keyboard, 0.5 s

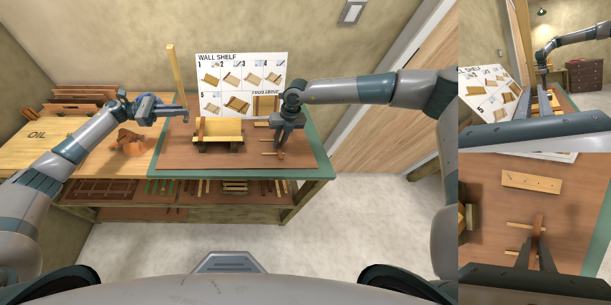R 219 568 483, 0 100 0, 100 0 1, 19. L -171 410 525, 100 0 5, 5 0 -100, 15. Base. Head 0 52. Camera 598, 0 79 61, 100 0 0

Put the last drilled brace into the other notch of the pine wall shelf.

R> r66 s1 x19 L> x15
